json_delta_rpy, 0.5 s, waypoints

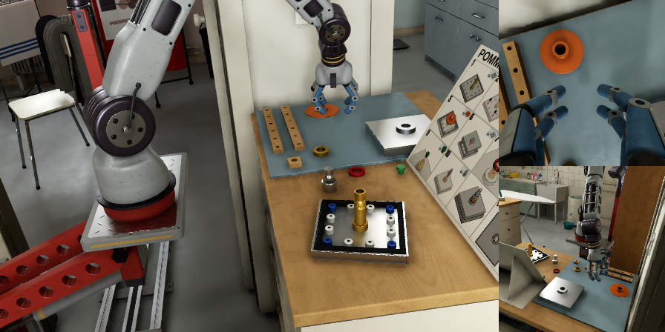R 796 280 71, 8 32 -94, 97 -26 0, 46, tips 18 -31 146, 18 31 147, -18 31 147, -18 -31 147. Base. Camera 519 -952 600, 2 87 -48, 99 -8 -11

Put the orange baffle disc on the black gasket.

{"arm": {"position": {"x": -11.4, "y": 123.5, "z": -16.7}, "rotation": {"roll": 0.3, "pitch": -0.1, "yaw": 0.0}, "thumb": {"thumb_x": 0.0, "thumb_y": -0.2, "thumb_z": 0.1}, "index": {"index_x": 0.0, "index_y": 0.4, "index_z": 0.1}, "middle": {"middle_x": 0.0, "middle_y": -0.3, "middle_z": -0.1}, "ring": {"ring_x": 0.0, "ring_y": -0.4, "ring_z": 0.1}}, "base": {"forward": 0.0, "left": 0.1, "turn_left": 0.0}}
